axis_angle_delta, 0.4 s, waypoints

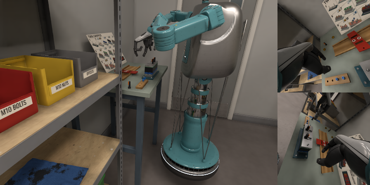R 366 -165 1021, 0 1 -100, 66 75 0, 15, tips 15 26 124, 15 68 125, 6 43 74. L 423 147 1026, 1 2 -100, -99 -16 -1, 15, tips 15 -26 125, 15 -68 125, 6 -43 74. Base. Camera 294 1220 1210, 11 -92 -37, -99 -13 3

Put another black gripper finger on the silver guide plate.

right gripper: 1.4; thumb: 0.0 0.1 0.0; index: 0.0 0.0 0.0; middle: 0.0 0.0 0.0
left position: 1.4 3.4 -1.0; rotation: 0.01 -0.01 1.00 24.9; gripper: 1.5; thumb: 0.0 0.0 0.0; index: 0.0 0.0 0.0; middle: 0.0 0.0 0.0
